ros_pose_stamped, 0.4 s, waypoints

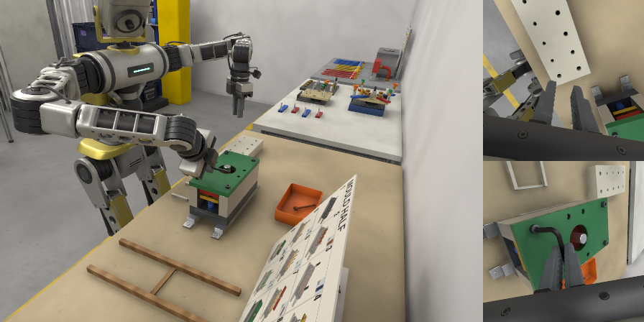R 496 -167 1023, -9 68 -73, -9 72 69, 5. L 389 181 1052, 0 0 -100, 85 -53 0, 22. Base. Camera 889 -780 1436, -39 79 -47, 88 47 6
right_pose: {position: {x: 0.4955, y: -0.1674, z: 1.0226}, orientation: {x: 0.060, y: -0.928, z: -0.368, w: 0.023}}
right_gripper: {position: 0.0053}
left_pose: {position: {x: 0.3890, y: 0.1808, z: 1.0518}, orientation: {x: 0.876, y: 0.483, z: -0.001, w: 0.000}}
left_gripper: {position: 0.0215}
base: {forward: 0.0000, left: 0.0000, turn_left: 0.000}

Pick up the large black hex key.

right_pose: {position: {x: 0.4954, y: -0.1685, z: 1.0194}, orientation: {x: 0.060, y: -0.904, z: -0.423, w: 0.026}}
right_gripper: {position: 0.0000}
left_pose: {position: {x: 0.3888, y: 0.1807, z: 1.0518}, orientation: {x: 0.876, y: 0.483, z: -0.001, w: 0.000}}
base: {forward: 0.0002, left: 0.0000, turn_left: 0.000}
